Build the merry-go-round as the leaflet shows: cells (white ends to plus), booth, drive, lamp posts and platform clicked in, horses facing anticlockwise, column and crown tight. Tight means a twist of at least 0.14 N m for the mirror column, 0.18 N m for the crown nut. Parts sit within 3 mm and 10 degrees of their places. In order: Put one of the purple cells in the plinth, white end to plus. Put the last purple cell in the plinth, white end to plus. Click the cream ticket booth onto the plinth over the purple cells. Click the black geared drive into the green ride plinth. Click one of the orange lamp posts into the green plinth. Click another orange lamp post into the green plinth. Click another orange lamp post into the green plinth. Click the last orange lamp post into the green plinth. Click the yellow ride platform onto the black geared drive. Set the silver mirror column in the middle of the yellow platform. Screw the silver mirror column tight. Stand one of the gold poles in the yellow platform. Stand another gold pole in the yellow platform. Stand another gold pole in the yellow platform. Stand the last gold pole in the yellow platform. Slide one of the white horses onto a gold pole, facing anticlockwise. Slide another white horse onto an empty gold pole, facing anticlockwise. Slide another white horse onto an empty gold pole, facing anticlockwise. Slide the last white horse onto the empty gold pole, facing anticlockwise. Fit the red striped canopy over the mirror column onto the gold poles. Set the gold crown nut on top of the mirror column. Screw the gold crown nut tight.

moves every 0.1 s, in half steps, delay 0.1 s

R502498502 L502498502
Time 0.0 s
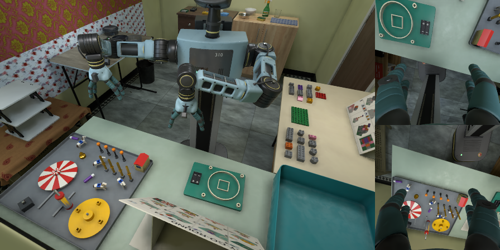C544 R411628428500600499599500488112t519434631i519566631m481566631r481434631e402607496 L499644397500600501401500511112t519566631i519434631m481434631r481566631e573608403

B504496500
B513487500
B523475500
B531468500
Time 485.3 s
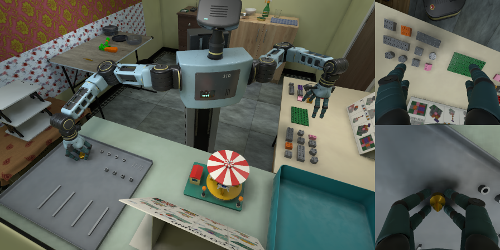C544 R371697397500600499600500509023t519481631i519520631m481520631r481480631e408621460 L659658445501600501506499600112t519566631i519434631m481434631r481566631e629617513

Rt500504500m500496500r500504500
Rt500504500i500496500m500496500r500504500
Rt500504500i500496500m500496500r500504500
Rt500504500m500496500r500504500
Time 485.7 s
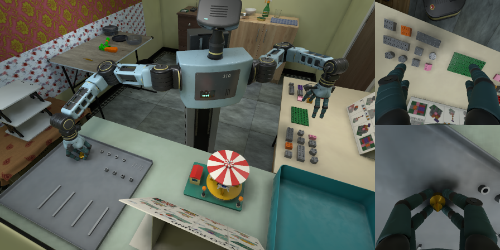C544 R371697397500600499600500509014t519486631i519516631m481515631r481484631e408621460 L660658445501600501506499600112t519566631i519434631m481434631r481566631e629617513

Rt500504500i500496500m500496500r500504500
Rt500504500i500496500m500496500r500504500
Rt500504500m500496500r500504500
Rt499500500i500500501m500501500r500501500
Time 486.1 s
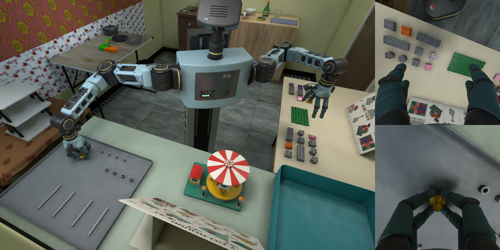C544 R371697397500600499600500509006t519490631i519512631m481511631r481488631e408621460 L660658445501600501506499600112t519566631i519434631m481434631r481566631e629617513

Rt500503499i500495498m500495498r500505498
Rt500506497i500489495m500489495r500511495
Rt500509495i500486493m500485493r500514493
Rt500508496m500487494
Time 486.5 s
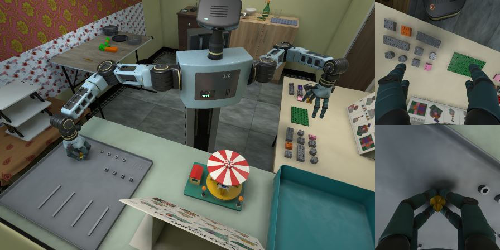C544 R371697397500600499600500509003t519492631i519510631m481510630r481490631e408621460 L660658445501600501506499600112t519566631i519434631m481434631r481566631e629617513

Ri500489495m500489495r500511495
Rm500490496
hold
Rt499506498
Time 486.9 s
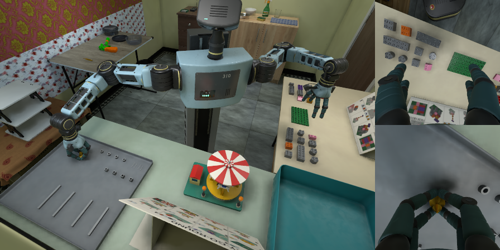C544 R371697397500600499600500509000t519494629i519507629m481506629r481493629e408621460 L659658445501600501506499600112t519566631i519434631m481434631r481566631e629617513

hold
hold
R502494500
R502486500
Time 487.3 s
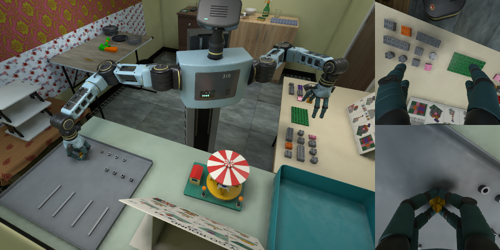C544 R371697397500600499600500509000t519494629i519507629m481506629r481493629e408621460 L659658445501600501506499600112t519566631i519434631m481434631r481566631e629617513

R502474500
R502468502
R502468502
R500474500
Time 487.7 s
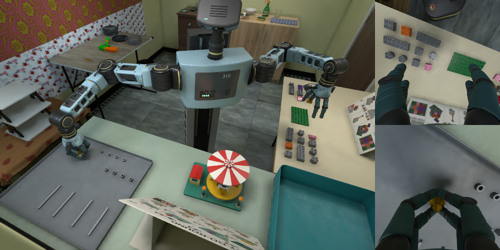C544 R371693397500600499600500509000t519494629i519507629m481506629r481493629e408620461 L659658445501600501506499600112t519566631i519434631m481434631r481566631e629617513

hold
R500492498
hold
hold
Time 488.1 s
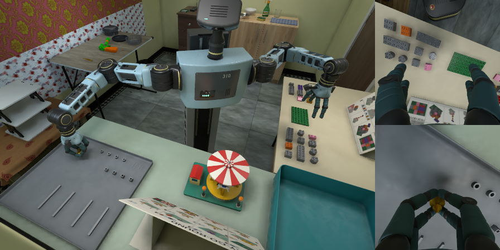C544 R371691397500600499600500509000t519494629i519507629m481506629r481493629e408619461 L659658445501600501506499600112t519566631i519434631m481434631r481566631e629617513

R506472498
R516442495500496500500
R541408485500490500500e507486520
R570390475500482500500e507486520
R602388467500474500500e505490512
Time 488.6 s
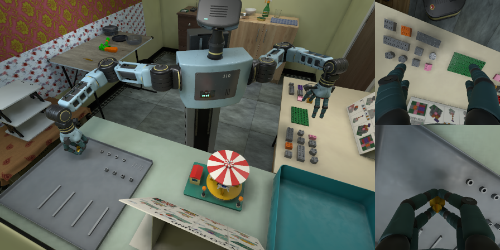C544 R373684396500600499599500511000t519494629i519507629m481506629r481493629e409618463 L659658445501600501506499600112t519566631i519434631m481434631r481566631e629617513

R624396463502466500500e503490508
R640412462502458500500e498494496
R650426461502452498500e493494484
R657438459502444498500e488498471
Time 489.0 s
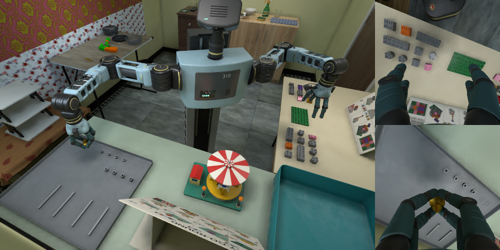C544 R394665390499600498595502530000t519494629i519507629m481506629r481493629e409616464 L660658445501600501506499600112t519566631i519434631m481434631r481566631e629617512

R661444456502440498500e481498453
R661448456500434498500e477498435
R661450456502430496500e472496420
R663452456502426496500e474496394
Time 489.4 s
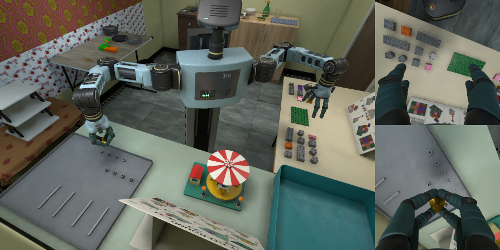C544 R416657384499600499583502556000t519494629i519507629m481505629r481494629e407616459 L660658445501600501506499600112t519566631i519434631m481434631r481566631e629617513

R665456454502424496500
R667460452500422498500
R667464450500422498500
R669468452500420498500
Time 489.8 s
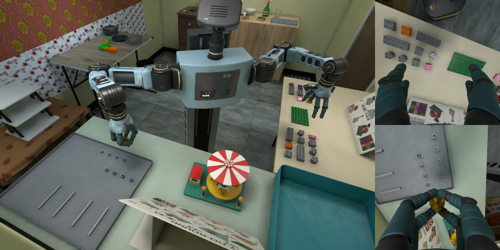C544 R446649376500600499549501587000t519494629i519507629m481505629r481494629e404613433 L660658445501600501506499600112t519566631i519434631m481434631r481566631e629617513

R671474456500420496500
R674476462500420496500
R674478464500422496500e580474330
R674478462500424498500e601474336
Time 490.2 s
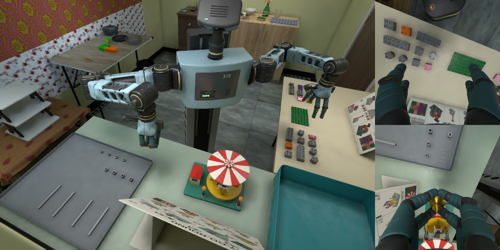C544 R470645370500600500513500599000t519494629i519507629m481505629r481494629e409611411 L660658444501600501506499600112t519566631i519434631m481434631r481566631e629617513

R671482458500426498500e618472351
R674488460500430498500e633478366
R674494462500434498500e642480386
R674498464498438496500e650482405
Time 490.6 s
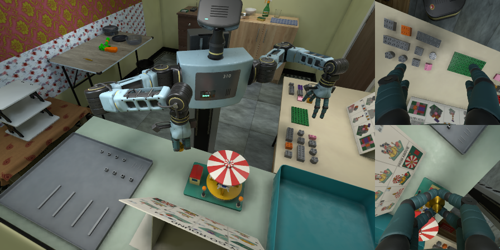C544 R497642364500600501472499596000t519494629i519507629m481505629r481494629e427607386 L660659444501600501506499600112t519566631i519434631m481434631r481566631e629617513

R672502464498444496500
R662506466498450496500
R646512472498460498500
R607520482498472498500
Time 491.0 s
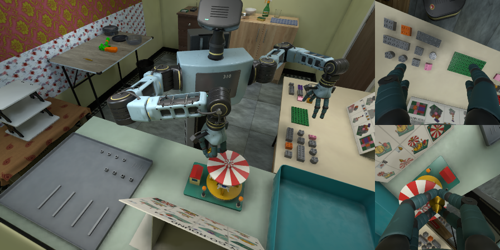C544 R525642358500600502443499582000t519494629i519507629m481505629r481494629e452604373 L660659444501600501506499600112t519566631i519434631m481434631r481566631e629617513

R566524493
R528528500
R508528503498498496500
R502522504t499504499i500494498m500495498r500506498
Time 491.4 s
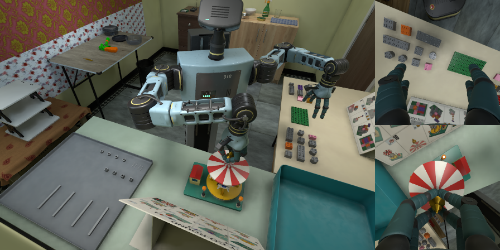C544 R539645356500600502433499574000t519494629i519507629m481505629r481494629e465605370 L660659444500600501506499600112t519566631i519434631m481434631r481566631e629617513

hold
R502506502
Ri500492497r500507497
R500500502
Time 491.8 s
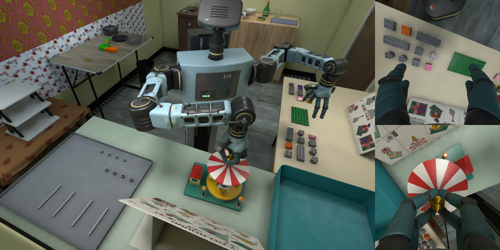C544 R540648357501600501433500574000t519494630i519507630m481505629r481494630e465607369 L660659444500600501506499600112t519566631i519434631m481434631r481566631e629617513

R498498502
hold
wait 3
R494498504
hold
